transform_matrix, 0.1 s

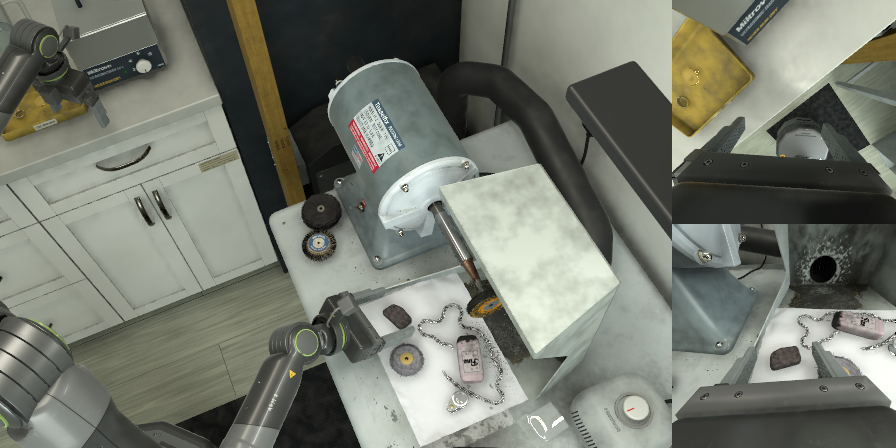R 476 -518 938, 71 -49 -50, -57 -82 0, 79. L 641 234 995, 0 0 -100, 0 -100 0, 110. Camera -10 -759 2151, 43 29 -85, 40 -91 -10
right matrix: 0.411 -0.571 0.710 0.476 -0.287 -0.821 -0.494 -0.518 0.865 -0.001 -0.501 0.938; gripper: 0.079
left matrix: 1.000 0.000 -0.002 0.641 0.000 -1.000 0.002 0.234 -0.002 -0.002 -1.000 0.995; gripper: 0.110

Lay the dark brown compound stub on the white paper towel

right matrix: 0.412 -0.571 0.710 0.461 -0.286 -0.821 -0.494 -0.508 0.865 0.000 -0.502 0.971
left matrix: 1.000 0.000 -0.003 0.641 0.000 -1.000 0.003 0.234 -0.003 -0.003 -1.000 0.995
